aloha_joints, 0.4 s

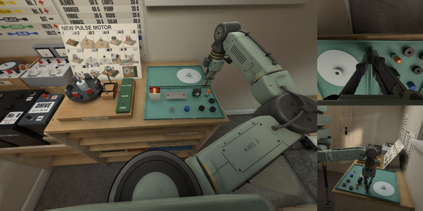R joints 73 100 -81 81 98 -100 -79, 721 -303 53, 1 0 -100, -100 3 -1, 9. Torso joints 565. Base. Head -3 52. Camera 232 -5 468, 62 -4 -78, -6 -100 0
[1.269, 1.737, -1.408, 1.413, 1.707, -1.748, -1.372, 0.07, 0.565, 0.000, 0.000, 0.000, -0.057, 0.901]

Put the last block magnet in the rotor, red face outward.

[1.226, 1.813, -1.356, 1.486, 1.798, -1.798, -1.111, 0.00, 0.565, 0.000, 0.000, 0.000, -0.055, 0.899]
